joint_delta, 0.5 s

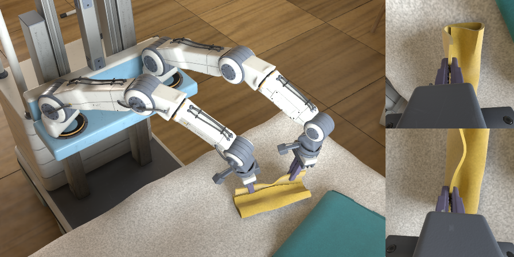R joints -29 62 56 22 60 -52, 759 174 74, -11 30 -95, 93 -30 -21, 3. L joints 14 65 49 2 80 59, 800 305 77, -23 -9 -97, 93 -30 -20, 3. Torso joints 452. Camera 1542 -550 1322, -61 41 -68, 58 81 -4

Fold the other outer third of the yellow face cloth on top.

R523594370514565492502 L484626303490588522497
